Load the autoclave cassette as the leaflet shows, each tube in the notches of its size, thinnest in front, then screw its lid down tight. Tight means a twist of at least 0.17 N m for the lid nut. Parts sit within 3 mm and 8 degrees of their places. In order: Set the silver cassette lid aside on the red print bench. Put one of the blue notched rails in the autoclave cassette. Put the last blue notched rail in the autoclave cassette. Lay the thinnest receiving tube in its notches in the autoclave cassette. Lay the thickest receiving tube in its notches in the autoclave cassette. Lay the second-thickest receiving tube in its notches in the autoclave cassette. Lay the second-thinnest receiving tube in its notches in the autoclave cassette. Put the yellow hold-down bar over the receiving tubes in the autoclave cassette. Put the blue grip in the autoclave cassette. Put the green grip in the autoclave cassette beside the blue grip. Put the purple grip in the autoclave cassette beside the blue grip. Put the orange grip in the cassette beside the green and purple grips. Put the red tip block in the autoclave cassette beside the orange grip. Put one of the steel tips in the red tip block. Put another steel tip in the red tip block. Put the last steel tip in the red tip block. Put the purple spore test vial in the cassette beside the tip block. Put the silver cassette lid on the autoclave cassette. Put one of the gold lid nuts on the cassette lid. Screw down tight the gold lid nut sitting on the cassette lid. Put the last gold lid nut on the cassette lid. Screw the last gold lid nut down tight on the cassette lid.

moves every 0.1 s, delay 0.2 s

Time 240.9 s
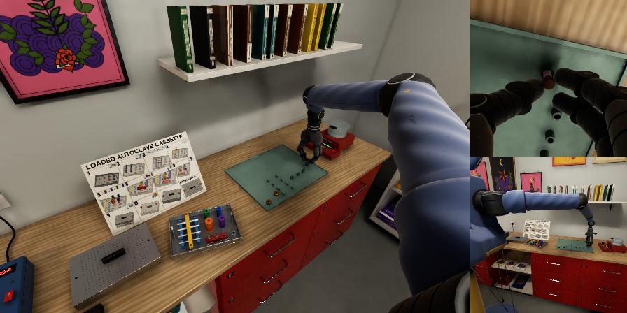C536 R597675485504600496571495429008t500484676i515515678m485515678e609551384

Rt500499500m500495500
Rt500502499i500498499m500500499
Rt500507497i500494498m500497498
Rt500512495i500490497m500494497
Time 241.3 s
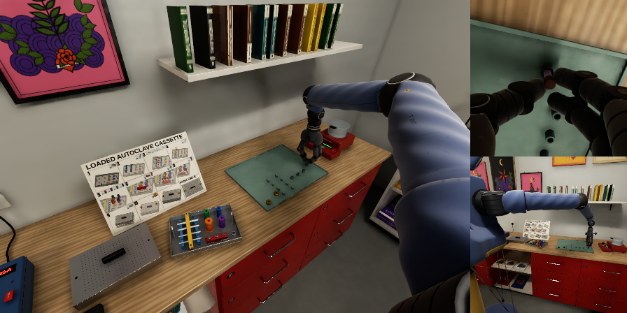C536 R597675485504600496571495429004t500485677i515514678m485509678e609551384

Rt500514494i500488495m500492497
R499497498t500512495i500487495
R499492498
R499486497i500486495
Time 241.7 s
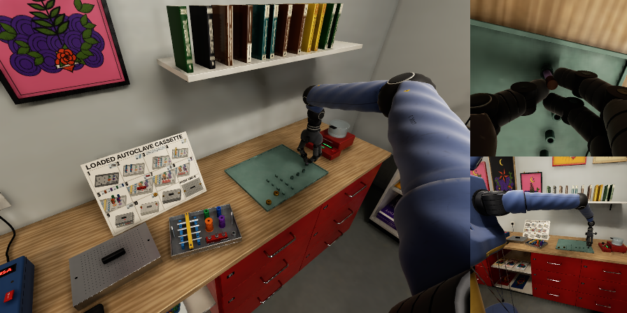C536 R597675485504600496571495429000t500490675i515514679m485504675e609551384

R499482497
R497482495
R490483488
R481484479
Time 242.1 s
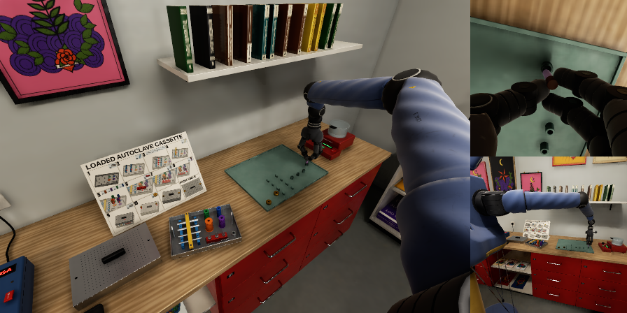C536 R597670485503600496571495429000t500490676i515514679m485503675e610549384

R470488467
R462493458
R457496452499499500500t500510496i500485494m500497499
R455497451e513497492
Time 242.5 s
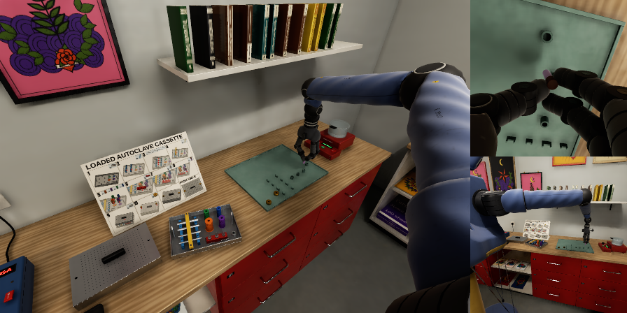C536 R588665475504600497571495429000t500490675i515514679m485503675e618545379

R454498450e510499494
R452498450e505500497
R453498449e503501498
R454498449e500501500
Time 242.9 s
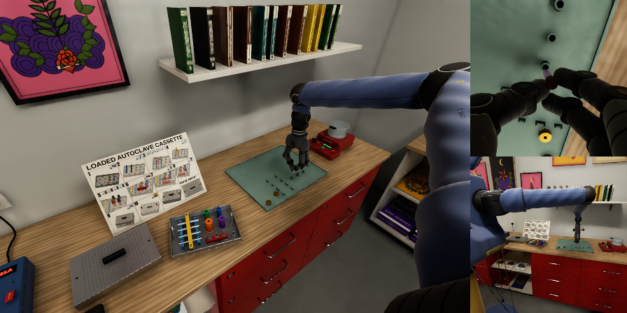C536 R569665455504600497571495430000t500490676i515514679m485503675e626543375

R455498449499499501500e499503501
R455498450e494501504
R454500449e491501506
R453500450e488501508
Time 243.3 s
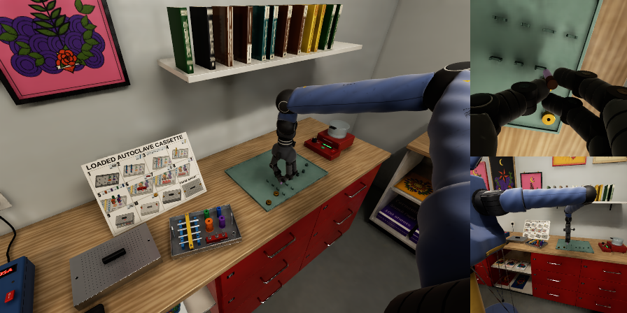C536 R551665435504600497572495431000t500490676i515514679m485503675e628543374

R454500450e484502510
R454500450498499500500e479502513
R455501450e477503514
R454501449i500484494e473502515
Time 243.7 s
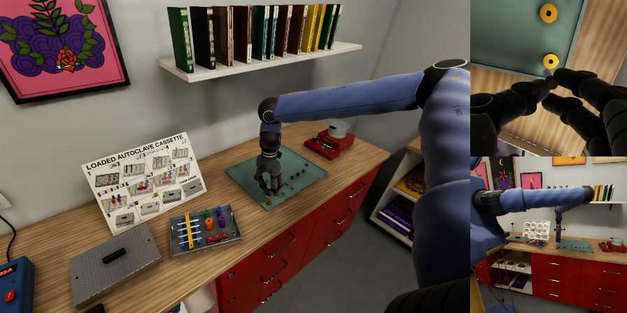C536 R532665414504600497572495431000t500490676i515514679m485503675e623542377

R454500450e472501515
R456500452e469501515
R460501455e467502515
R464501461499499501500e469503513
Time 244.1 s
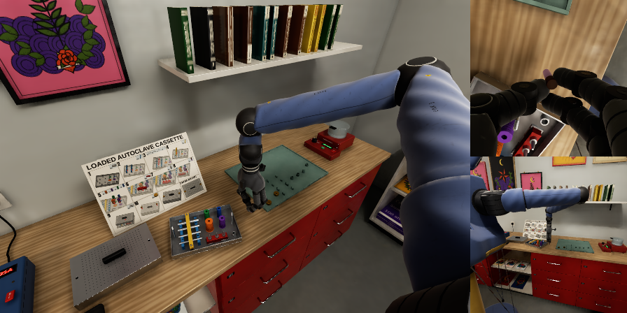C536 R514666394504600497572495431000t500490676i515514679m485503675e611542383

R471504470e475505510
R479509477
R487510485
R493508491
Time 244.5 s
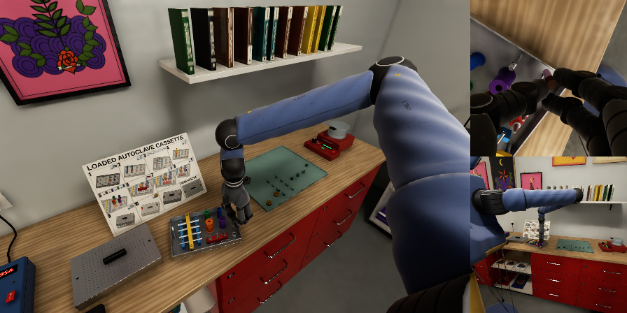C536 R500668380504600496573494432000t500490676i515514679m485503675e598543389

R497504496
R499501498
hold
hold
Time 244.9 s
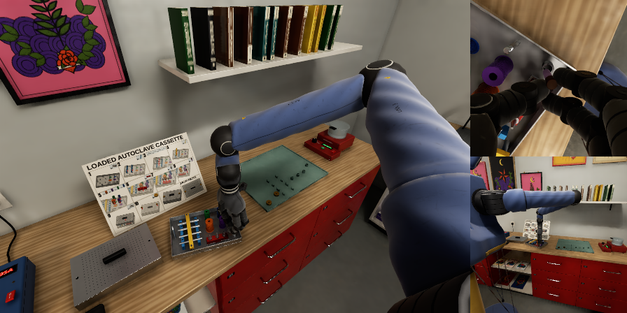C536 R498671377504600496573494432000t500490676i515514679m485503675e593545391

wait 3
R500499499
Ri500484493
hold
hold
R499499499500500498500e495497501
R499499500500500496500e485491503
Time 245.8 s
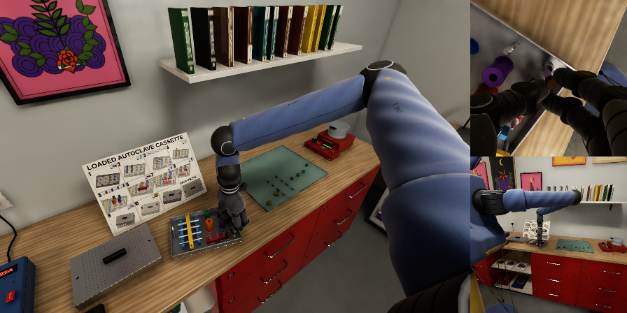C536 R498671377503600496573495432000t500489676i515514679m485503675e594546391

R498499500499500494500e478488505
R497498500498500494500e475486505
R499500500498500495500
R500501500500500497500
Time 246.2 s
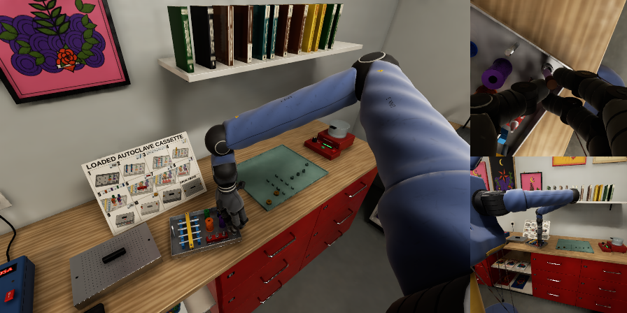C536 R498671377509599494573489432000t500489676i515514679m485503675e588541392

R500502499
R500502499
hold
R499500499
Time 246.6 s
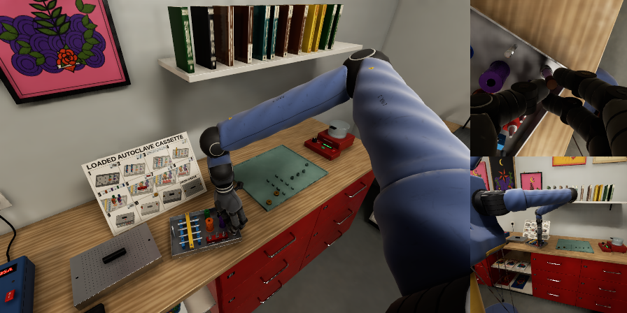C536 R498672377513599494572486432000t500489676i515514679m485503675e583539393

R499501499
hold
R500502499
R500499499
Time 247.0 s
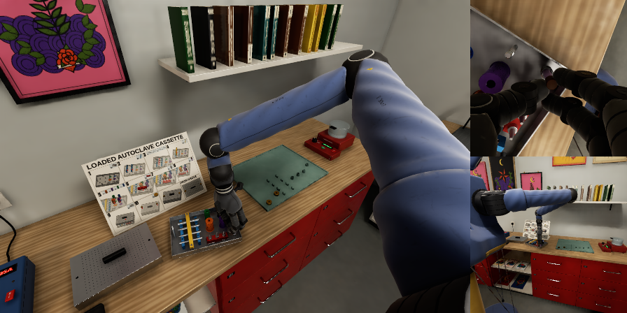C536 R498673378513599494572486432000t500490676i515514679m485503675e582540393

hold
hold
hold
hold
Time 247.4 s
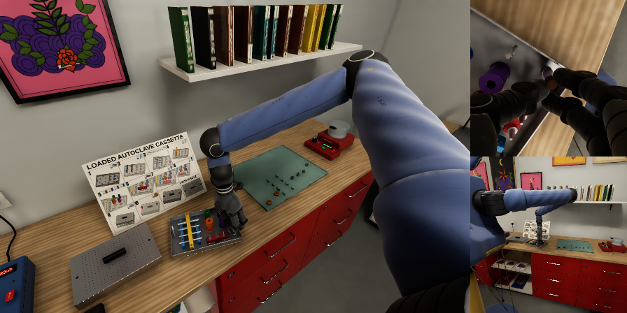C536 R498673378513599494572486432000t500489676i515514678m485503675e582540393

Rt500509497i500483493
R499499498499500500500
R499499498498500500500
R500499498497500501500
R500499499496500501500
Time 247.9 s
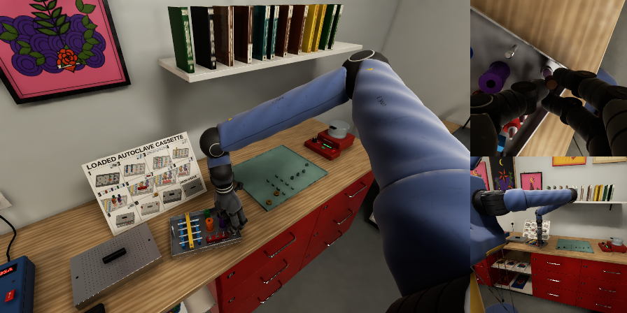C536 R498673378513599493572486432000t500489677i515513678m485503675e582540393

R500499498497500501500
R499500498
R500501498499500500500
R500502498
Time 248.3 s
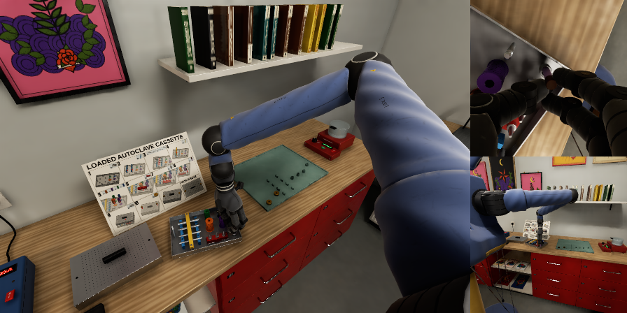C536 R498673377512599489572484433000t500489677i515513678m485503675e584541393

R500503498
R500499499
hold
hold
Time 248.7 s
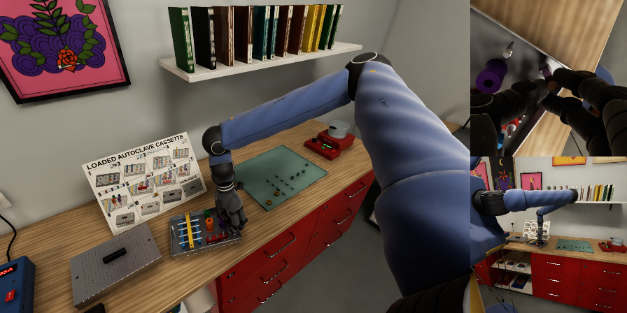C536 R498673377512599488572483433000t500489676i515513678m485503675e584541393

hold
hold
hold
hold
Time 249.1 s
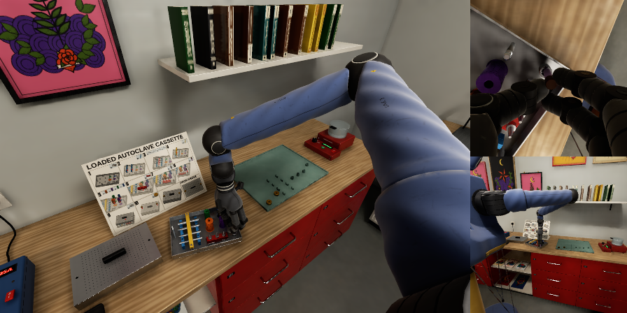C536 R498673377512599488572483433000t500489677i515513678m485503675e585541393

hold
R499499499500500501500
R499500499
R500503499500500501500
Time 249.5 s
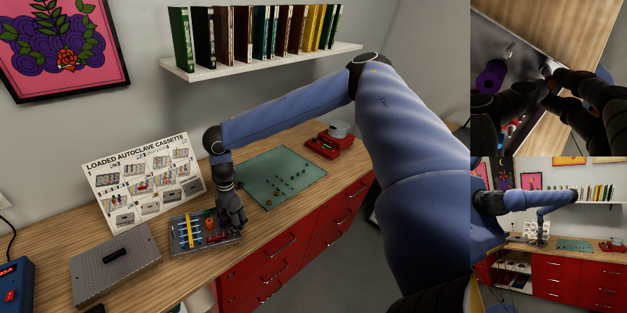C536 R498673377512599488572483433000t500489677i515513678m485503675e585541393

R500504499
R500504499
hold
hold
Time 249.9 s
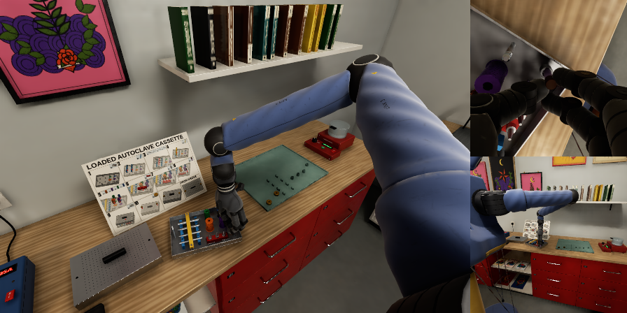C536 R498675377510599487573484433000t500489677i515513678m485503675e586542393

hold
Rt500507497i500488495
Rt500502499i500497499m500499500
Rt500499500i500501500m500501500
Rt500498500i500502500m500503500
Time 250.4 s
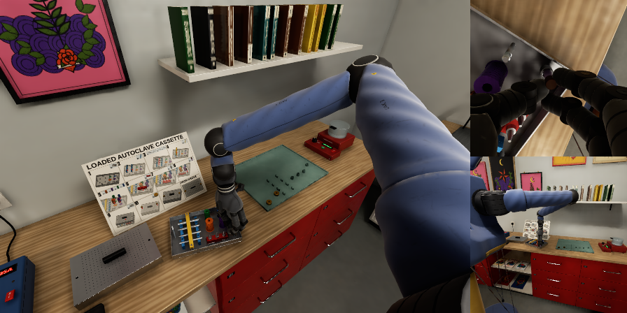C536 R498675377510599488573484433000t500489677i515513678m485503675e586543393

Rt500497500i500503500m500504500
Rt500495500i500504500m500506501
Rt500495500i500504500m500509502
Ri500500499m500509502
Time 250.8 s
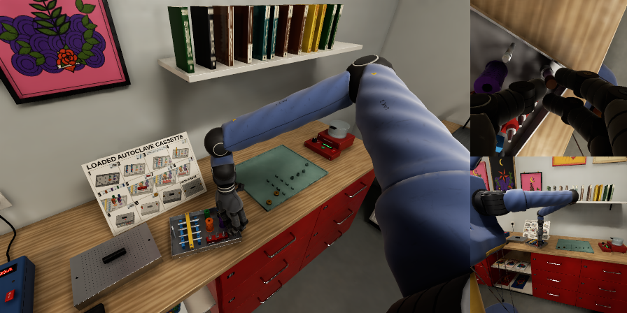C536 R498675377510599488573484433002t500486677i515516679m485505675e586543393

Ri500498499
Rm500504501
hold
hold
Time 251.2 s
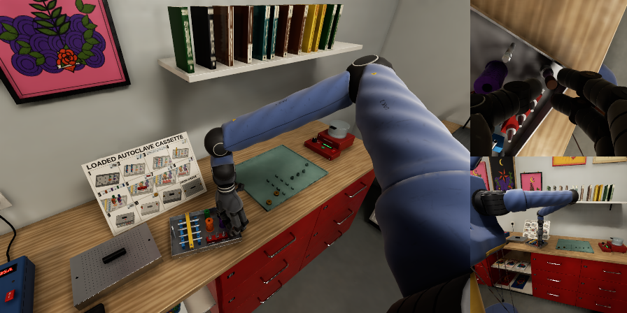C536 R498675377510599488573484433013t500481677i515518678m485514677e586543393

R499497498
R500489498
R497480497
R488475495
R476475492t500496500i500504500m500506501
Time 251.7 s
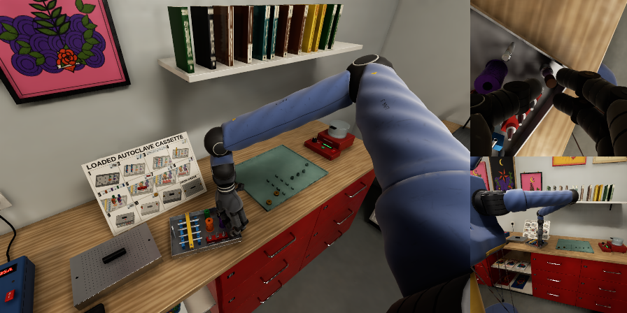C536 R498674377510599488573484433013t500481677i515517678m485516678e586542392

R460479488500501500500t500495500i500505500e466489506
R447485485501503500500m500505500e453492508
R439492483502504501500e446498508
R437497482502504501500e444504507
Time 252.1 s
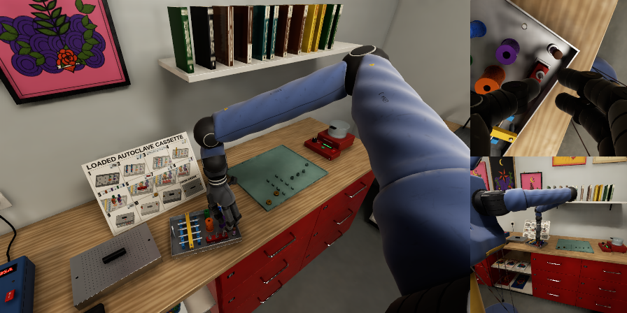C536 R488664375510599488572485433020t500478677i515520678m485520678e578537393

R437499482502504501500e443505505
R436499482503504502500e440505501
R436500482503505502500e442507499
R437500482503505502500e443506496
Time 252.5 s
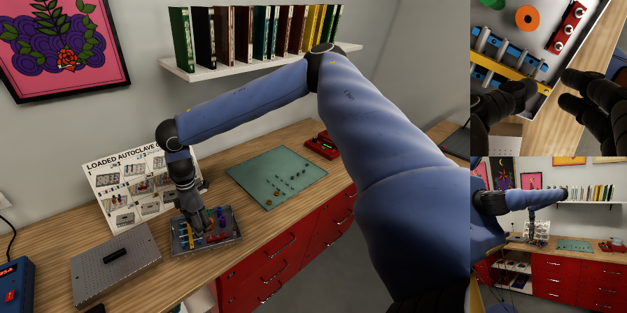C536 R463663368509599490568487428023t500476677i515522678m485522678e554537396

R437499484503504502500e445506494
R435498483503504502500e442499490
R437499483502505502500e439488484
R440500483502504502500e442489482
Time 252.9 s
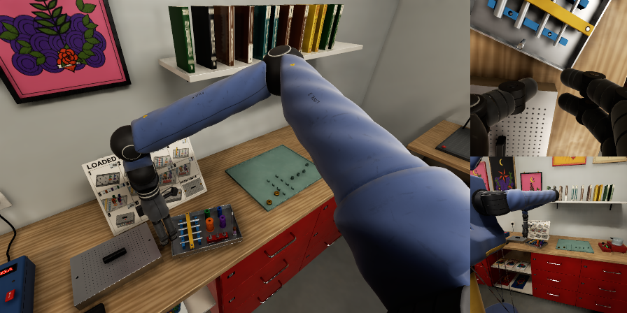C536 R437663361506600493564491423024t500476677i515522678m485522678e528538394

R446499485502503502500e452498484
R455500487502502502500
R465501490
R473503492501501501500
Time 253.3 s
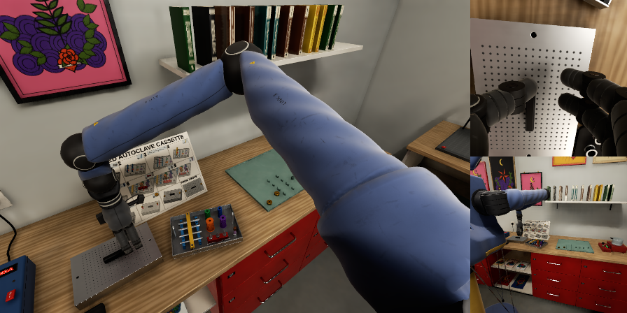C536 R412663355505600495559494420024t500476677i515522678m485522678e504535387

R482505494
R491505496
R496503498
hold
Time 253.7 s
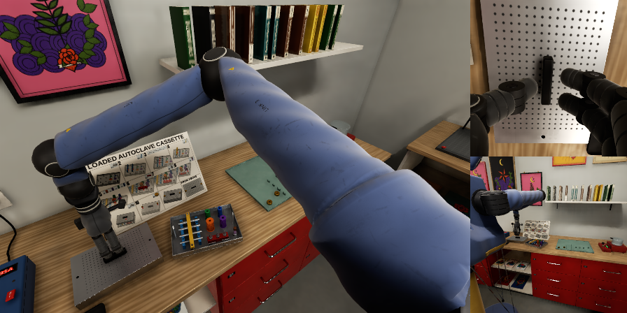C536 R400664352504600496558495419024t500476677i515522678m485522678e493537383

hold
R500500498
R500507497
R500514496
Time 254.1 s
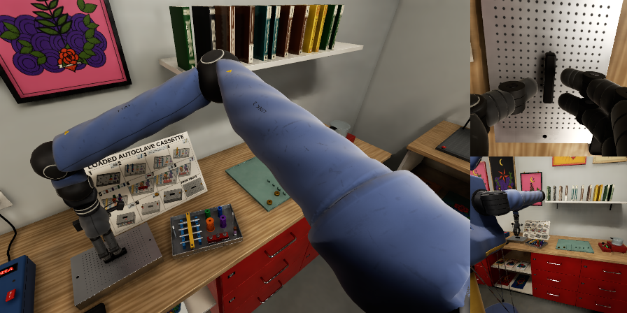C536 R399665352503600497558495419024t500476677i515522678m485522678e492538383

R500517496
R500516497
R500512498
R500508498
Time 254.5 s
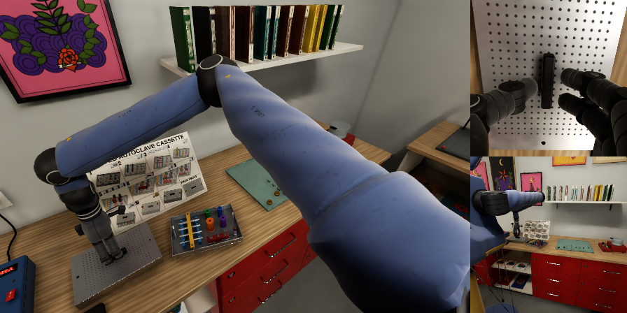C536 R399670351503600497558495419024t500476677i515522678m485522678e491542383

R500504498
hold
hold
Rt500505500i500496500m500496500
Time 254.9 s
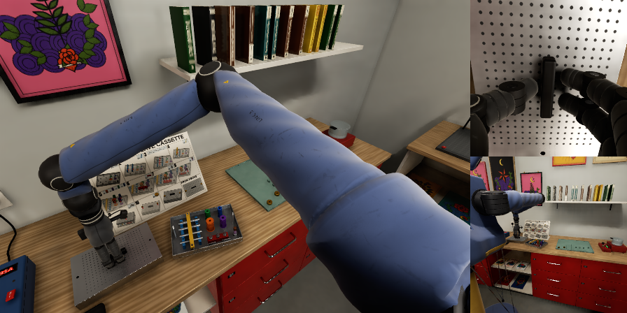C536 R399674350503600497558496419023t500477677i515522678m485522678e491544383

Ri500495500m500495500
Rt500506500i500495500
Rt500505500i500495500m500495500
R500500498t500501500i500495500m500495500
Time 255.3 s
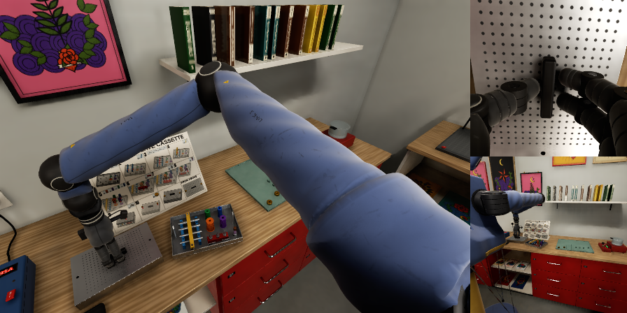C536 R399674351503600497558496419017t500480677i515519678m485519678e491544383

Ri500495500m500495500
Rt500506498i500496499m500497499
Rt500517493i500489495m500490495
Rt500527487i500482491m500483492
Rt500528485i500480490m500481491
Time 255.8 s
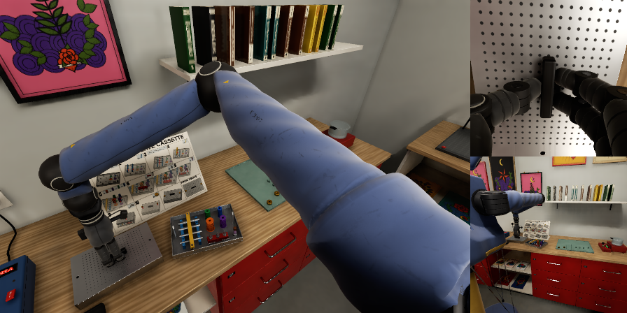C536 R399674351503600497558496419010t500482677i515514679m485515678e491544383

Rt500527486m500481491
R500498498
R500491498
R499482498e501487499
R500468499
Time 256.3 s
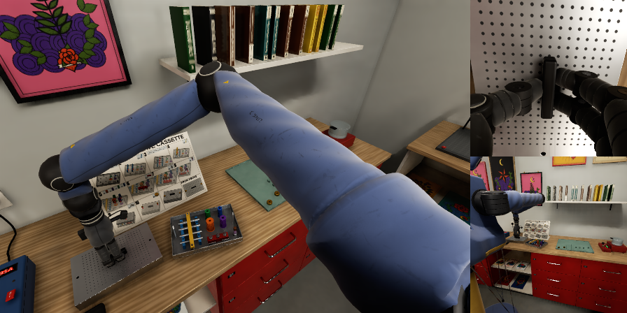C536 R399675350503600497558496419008t500484676i515514678m485514677e491544383

R503457500500501500500
R510447505500503500500
R520444509500504500500
R535451516500506500500e542470510
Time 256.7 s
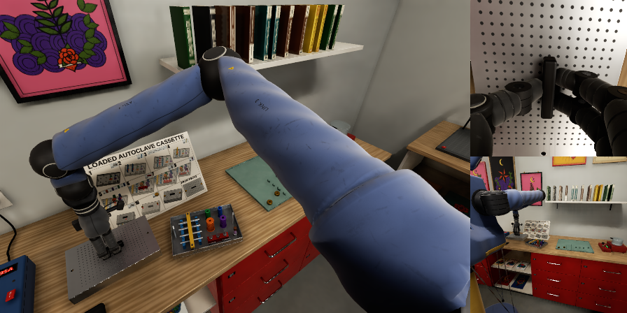C536 R401661351503600497557496418008t500484676i515514678m485514677e494536383

R547462522500507499500e552472512
R555477525499507499500e553469508
R557489525499507499500e556476508
R558496526500507499500e559490510
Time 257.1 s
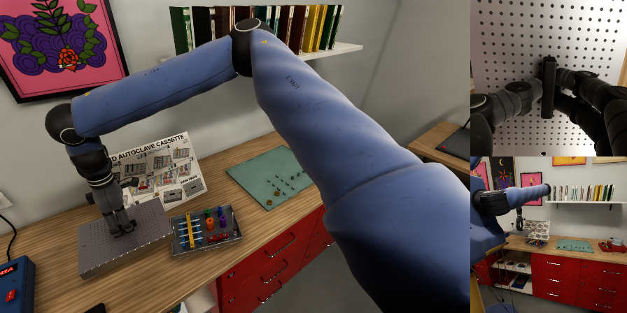C536 R416643358502600497550496413008t500484676i515514678m485514677e510523387

R558498526500507499500e560500510
R558500526500507499500e560502508
R557502525500507499500e560505506
R555509523500507499500e556508504
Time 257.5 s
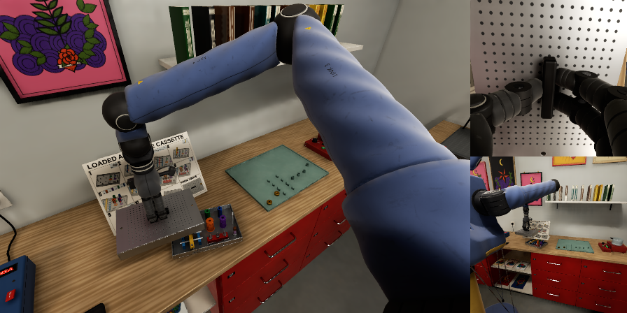C536 R440642370502600496541496409008t500484676i515514678m485514677e535517390

R552517521500507499500e552514503
R541524516500506499500e539518503
R531529511500504499500e528522504
R519528506e515521504
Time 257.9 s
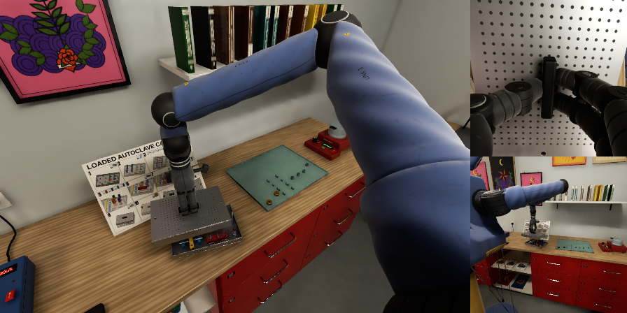C536 R462648380501600496531496405008t500484676i515514678m485514677e558520392

R511525503500501500500e508517503
R504517501
R501511499
R500504499501500500500
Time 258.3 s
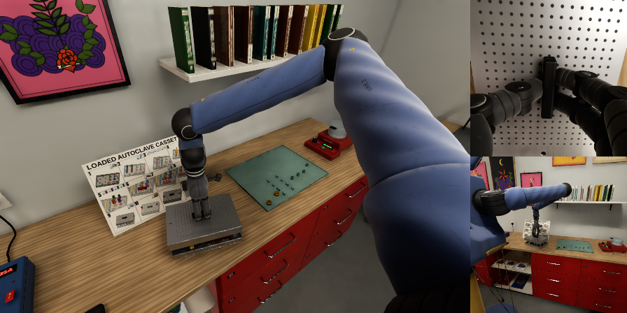C536 R470660383502600495528495404008t500484676i515514678m485514677e566528393

hold
hold
R499498498
hold
hold
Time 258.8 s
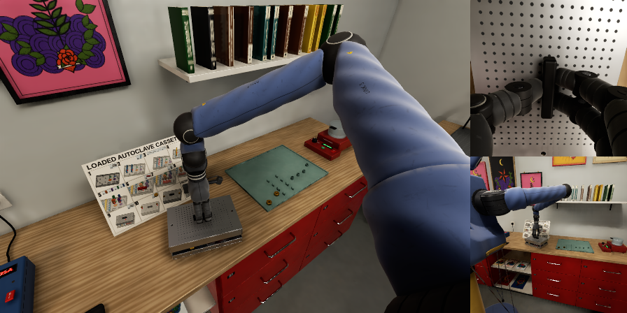C536 R470663383502600496528496404008t500484676i515514678m485514677e566530394

hold
R499497498
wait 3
R499498499
R500499500
R500500500
R500501500
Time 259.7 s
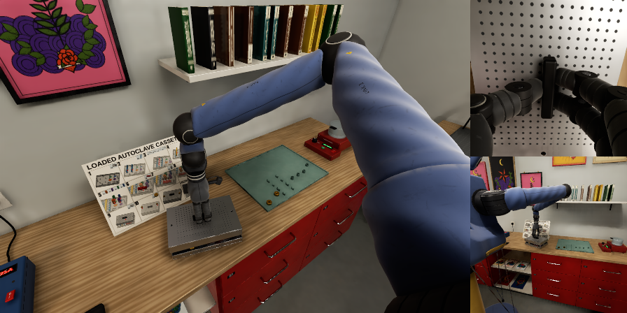C536 R470663383502600496528496404008t500484676i515514678m485514677e566531394

R500501499
R500501498
R500502498
R500502498
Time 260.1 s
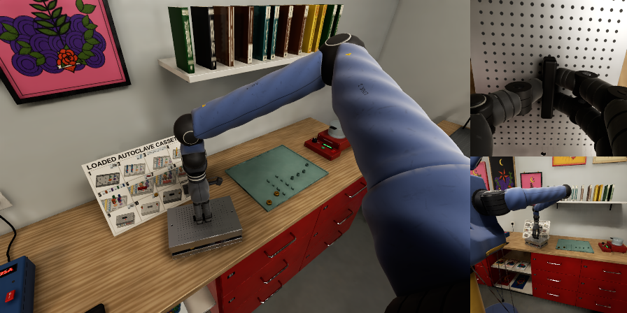C536 R470664383502600496528496404008t500484676i515514678m485514677e566531394

R499502499
R499502499
R499503498
R500503498t500526487i500479490m500480491
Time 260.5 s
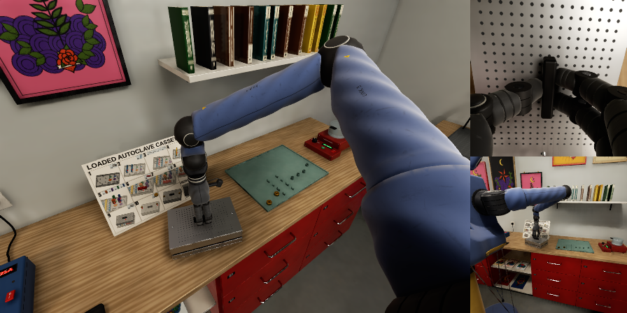C536 R470666383502600496528496404008t500484676i515514678m485514677e565533395

R500503499
R500501499
R500498499
hold
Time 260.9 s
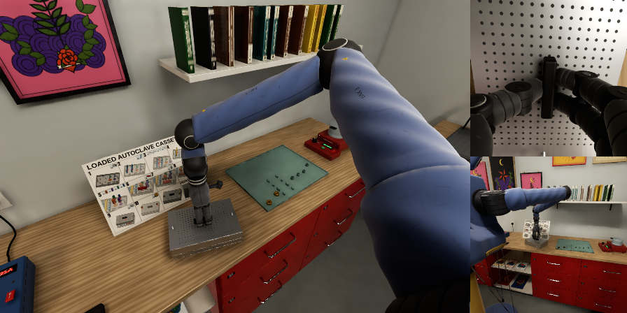C536 R470668383502600496528496404008t500484676i515514678m485514677e565534395

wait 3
R499498498
R499499498t500520491i500484493m500485493
Rt500507498i500494498m500495498
Rt500499500i500501500m500501500
R500499499t500498500i500502500m500502500
Rt500497500i500503500m500503500
Rt500496500i500504500m500504500
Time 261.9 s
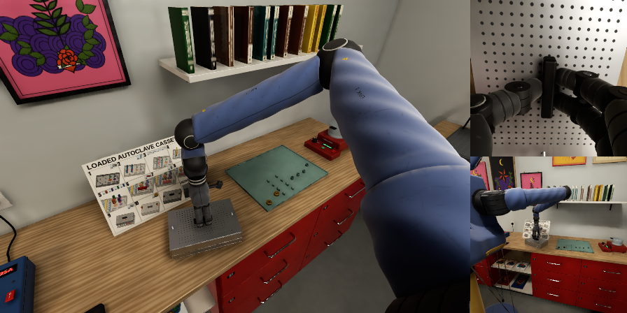C536 R470668383502600496528496404011t500482676i515516678m485516678e565534395

Rt500489500i500510500m500509500
Rt500488500
Rt500489500
Rt500492500m500503500
Rt500495501
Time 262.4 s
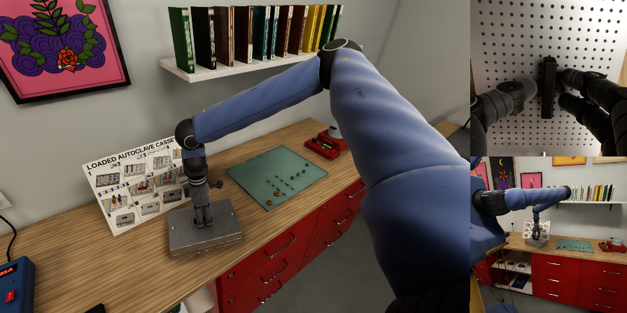C536 R470668383502600496528496404028t500473676i515524678m485524678e565534395

Rt500498501
R499497499
R499491499t500500501
R499484499t500503500
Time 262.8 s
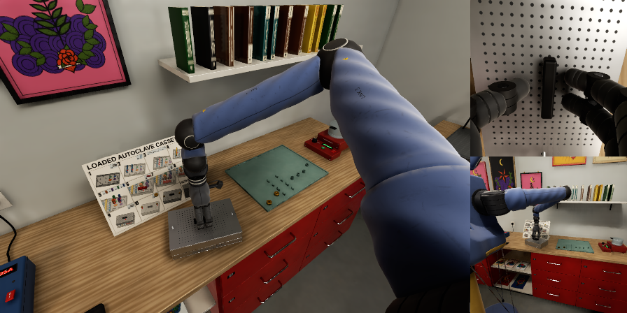C536 R470668383501600496528496404037t500467676i515527678m485526678e565534395

R499483498t500505500
R499486498
R499492498
hold
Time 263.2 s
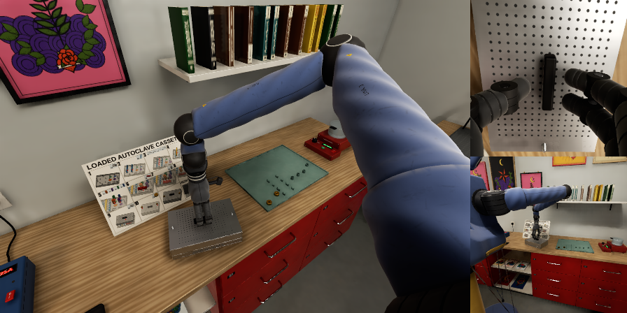C536 R470663383501600496528496404035t500469677i515527678m485527678e566531394

hold
hold
Rt500491503i500509503m500509503
Rt500470506i500526505m500526505
